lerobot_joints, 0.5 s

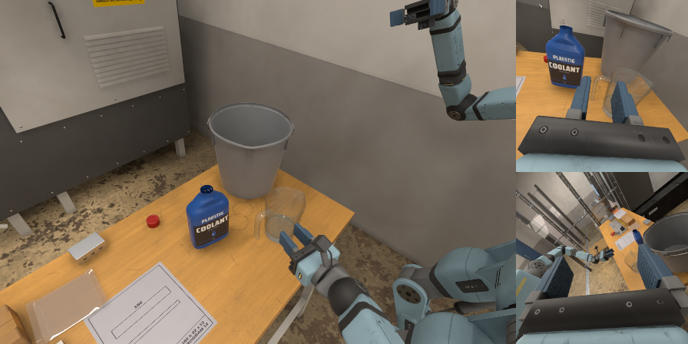R joints 49 30 -16 112 -78 64 2, 564 -162 599, 19 98 -7, 88 -20 -43, 94. L joints 9 73 -52 118 -71 -38 -47, 505 388 200, 96 -27 -3, -26 -96 5, 32. Torso joints 488. Camera 353 743 703, 46 -61 -65, -76 -65 8
{"right_j1.pos": 48.9, "right_j2.pos": 30.1, "right_j3.pos": -16.5, "right_j4.pos": 111.9, "right_j5.pos": -78.4, "right_j6.pos": 64.3, "right_j7.pos": 2.4, "right_grip.pos": 100, "left_j1.pos": 9.3, "left_j2.pos": 73.1, "left_j3.pos": -52.2, "left_j4.pos": 118.4, "left_j5.pos": -71.4, "left_j6.pos": -38.3, "left_j7.pos": -46.6, "left_grip.pos": 34, "t1.pos": 488.3}

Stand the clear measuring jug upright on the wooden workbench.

{"done": true}
